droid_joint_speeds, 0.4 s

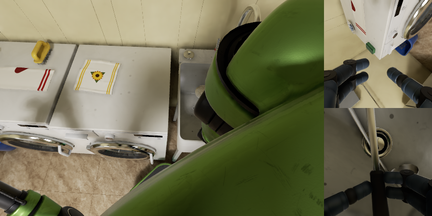R joints 85 9 69 10 -109 14, 137 -606 138, 3 -13 -99, -16 -98 13, 14, tips 0 -16 128, 12 15 130, -12 16 130. L joints 12 11 122 -19 -107 -37, 614 359 522, 85 10 -52, -49 49 -72, 27, tips 0 23 146, 12 -22 147, -12 -22 147. Torso joints 649. Camera 79 -43 1084, 33 -30 -90, -67 -74 0

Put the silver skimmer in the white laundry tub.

[-0.01, 0.44, -0.46, -0.42, 0.02, -0.69, 1.00, 0.000, 0.000, 0.000, 0.000, 0.000, 0.000, 0.000, 0.000, 0.000, 0.00, 0.00, 0.00, 0.00, 0.00, 0.00, 0.78, 0.000, 0.000, 0.000, 0.000, 0.000, 0.000, 0.000, 0.000, 0.000, 0.000]
